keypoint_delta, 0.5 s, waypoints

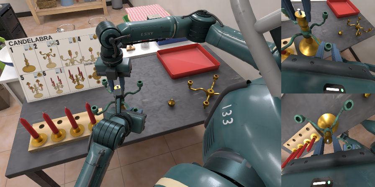R -97 435 462, 0 100 0, 100 0 -9, 26. L -31 473 380, 25 57 78, 95 0 -31, 23. Base. Camera 635, -2 71 70, 100 3 0

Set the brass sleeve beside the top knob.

R500486500527500498474500503 L500500500478501507522501493
